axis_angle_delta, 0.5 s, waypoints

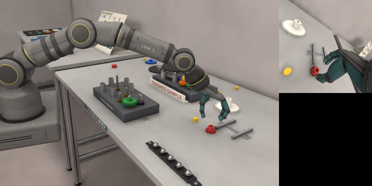R 660 -240 62, 0 0 -100, 88 -47 0, 42, tips 13 12 104, 18 66 105, 4 66 105. Base. Camera 205 -860 457, 28 87 -40, 95 -31 0

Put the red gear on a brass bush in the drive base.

position: 0.0 -0.1 -3.1; gripper: 4.2; thumb: 0.0 -0.1 0.0; index: 0.0 0.0 0.0; middle: 0.0 0.1 0.0
